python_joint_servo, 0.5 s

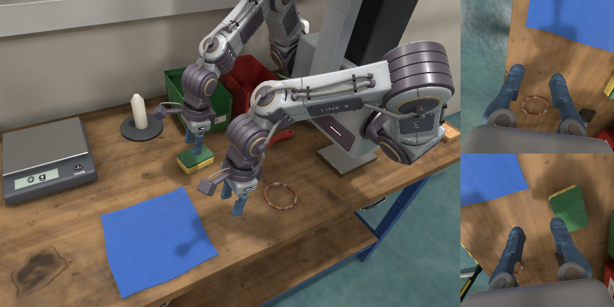R joints 151 -15 18 95 -1 -47 24, 422 -64 139, 11 0 -99, 0 -100 0, 34. L joints 145 12 37 102 42 -39 -5, 417 140 142, 11 0 -99, 0 -100 0, 34. Torso joints 482. Base. Camera 628 479 668, -36 -62 -69, -89 46 5
right.servo_j([2.638, -0.256, 0.319, 1.667, -0.018, -0.815, 0.417])
right.gripper.move(0.034)
left.servo_j([2.534, 0.203, 0.640, 1.777, 0.725, -0.681, -0.095])
left.gripper.move(0.034)
torso.move(0.482)
base.move(0.000, 0.000, 0.000)

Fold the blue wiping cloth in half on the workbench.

right.servo_j([2.328, -0.312, 0.385, 1.419, 0.195, -0.736, 0.337])
right.gripper.move(0.022)
left.servo_j([2.299, 0.167, 0.550, 1.623, 0.641, -0.542, -0.159])
left.gripper.move(0.022)
